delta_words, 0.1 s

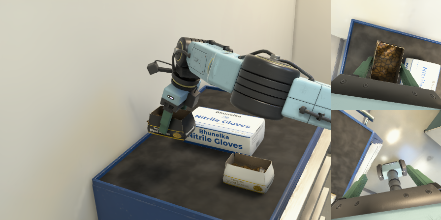R 559 466 1113, 0 100 0, 97 0 25, 110. L -16 498 958, -29 94 18, 50 0 86, 72. Camera 622, -3 43 90, 100 6 0

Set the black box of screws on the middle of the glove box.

R right 1 tipaway 0 L right 28 up 3 away 19 tipaway 0 close 6
